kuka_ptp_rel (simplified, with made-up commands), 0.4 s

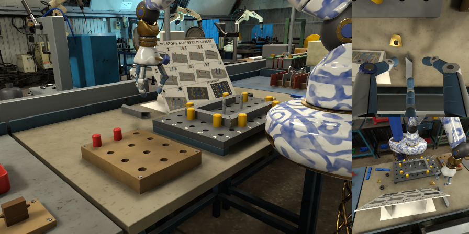R joints 30 44 -1 80 -1 51 -46, 542 -299 109, 5 -6 -100, 96 26 4, 59, tips 0 -37 147, 32 19 146, -32 19 147. Torso joints 594. Base. Camera 432 638 298, 2 -96 -29, -100 -1 -2

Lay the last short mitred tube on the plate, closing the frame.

PTP_REL {A1 2.49, A2 7.21, A3 3.29, A4 -12.74, A5 -3.39, A6 4.63, A7 -13.92}
GRIP(59.1)
